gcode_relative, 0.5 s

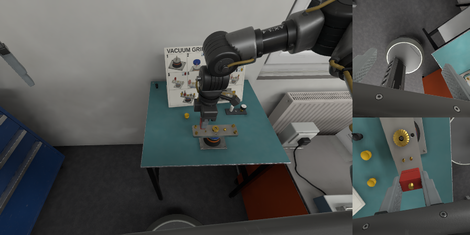R 482 -144 150, 0 0 -100, -100 6 0, 31. L 391 340 421, 0 0 -100, 61 -79 0, 110. Base. Camera 126 -7 629, 63 -5 -78, -9 -100 0

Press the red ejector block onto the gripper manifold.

T1 G91 G1 X1.3 Y-12.1 Z-16.4 A0.0 B0.0 C0.0 S0.0
